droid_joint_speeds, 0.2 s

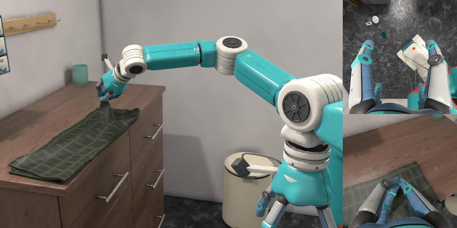R joints 71 113 -72 74 70 -59 -161, 410 -851 888, 25 -70 -67, -82 21 -53, 0, tips 0 -6 125, 1 0 126, 0 8 122, -8 0 122. L joints 114 26 -64 87 -75 101 -2, 418 -26 887, 0 0 -100, 0 -100 0, 126, tips 0 73 123, 73 0 123, 0 -73 123, -73 0 123. Torso joints 215. Camera 807 260 1249, -48 -80 -35, -86 51 0

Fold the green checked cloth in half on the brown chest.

[0.07, 0.23, 0.17, 0.31, -0.14, -0.41, 0.23, 1.00, 0.000, 0.000, 0.000, 0.000, 0.000, 0.000, 0.000, 0.000, 0.000, 0.000, 0.000, 0.000, 0.00, 0.01, 0.00, 0.02, 0.00, 0.00, 0.01, 0.00, 0.000, 0.000, 0.000, 0.000, 0.000, 0.000, 0.000, 0.000, 0.000, 0.000, 0.000, 0.000, 0.000]
